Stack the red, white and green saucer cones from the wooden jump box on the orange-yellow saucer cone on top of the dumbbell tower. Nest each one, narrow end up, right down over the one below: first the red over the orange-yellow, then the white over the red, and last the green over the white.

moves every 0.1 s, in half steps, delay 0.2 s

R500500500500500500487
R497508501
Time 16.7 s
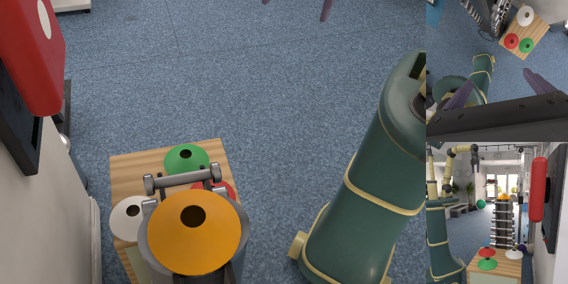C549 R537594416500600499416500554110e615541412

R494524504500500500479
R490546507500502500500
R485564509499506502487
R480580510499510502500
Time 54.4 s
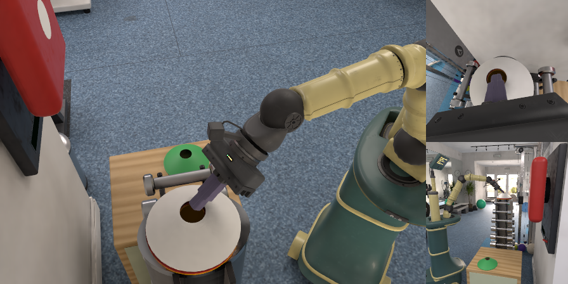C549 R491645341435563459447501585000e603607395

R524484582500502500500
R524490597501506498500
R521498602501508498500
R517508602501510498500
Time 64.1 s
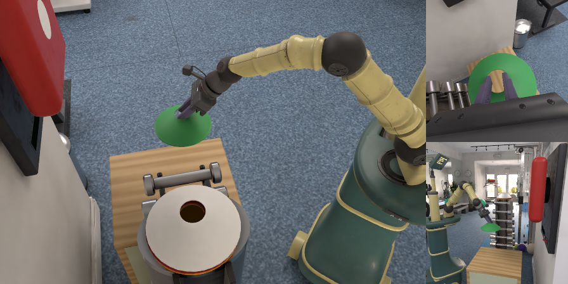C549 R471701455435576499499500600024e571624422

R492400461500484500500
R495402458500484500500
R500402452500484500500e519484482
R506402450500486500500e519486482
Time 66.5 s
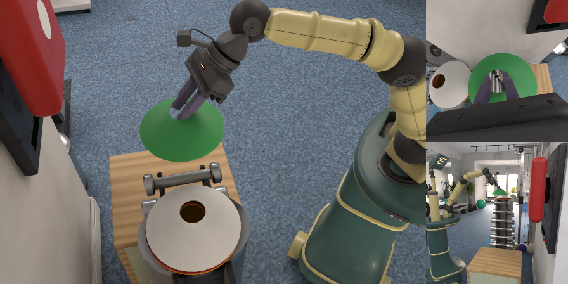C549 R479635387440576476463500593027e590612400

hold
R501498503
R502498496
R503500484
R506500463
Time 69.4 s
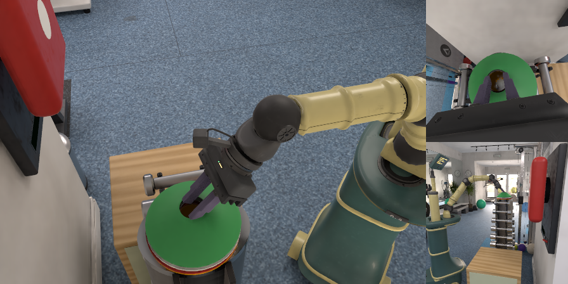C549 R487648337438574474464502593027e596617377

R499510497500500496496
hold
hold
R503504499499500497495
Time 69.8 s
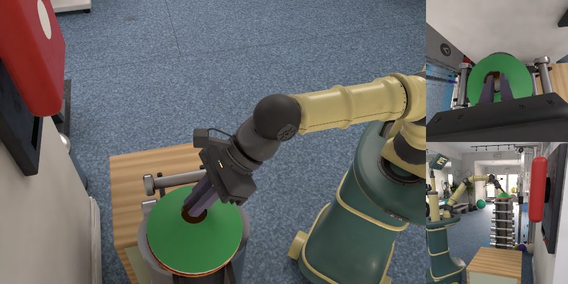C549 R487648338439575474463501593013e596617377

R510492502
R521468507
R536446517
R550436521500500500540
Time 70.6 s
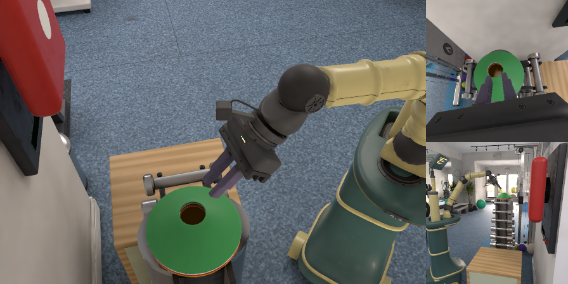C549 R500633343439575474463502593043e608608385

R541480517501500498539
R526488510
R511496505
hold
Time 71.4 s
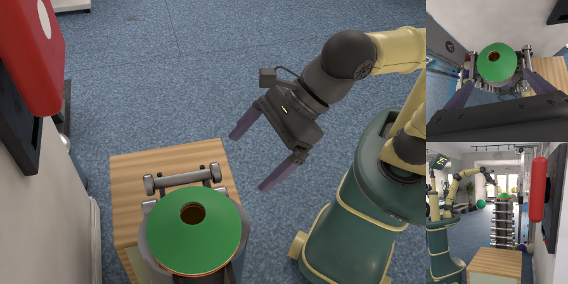C549 R512626348440576474463502593110e617604392

hold
hold
R501498498
hold
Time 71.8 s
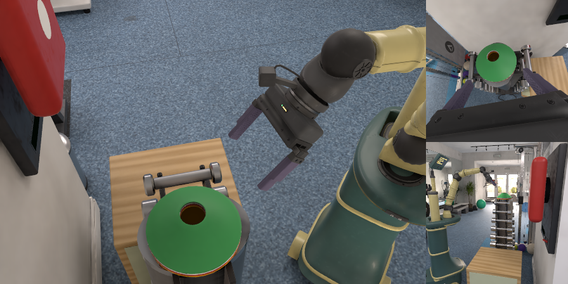C549 R512626348440576474463502593110e617604392

hold
hold
hold
hold
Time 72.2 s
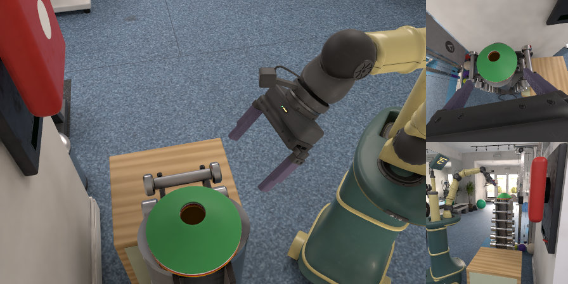C549 R512626348440576474463502593110e617604392

hold
hold
hold
hold
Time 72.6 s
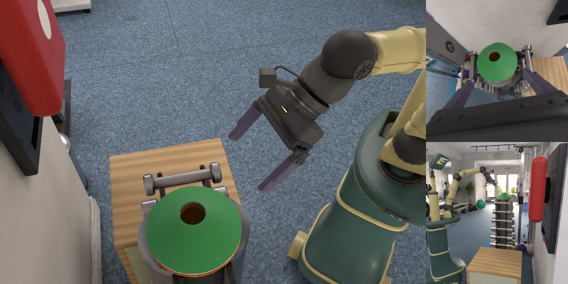C549 R512626348440576474463502593110e617604392

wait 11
R498500504
hold
hold
R500500500
done
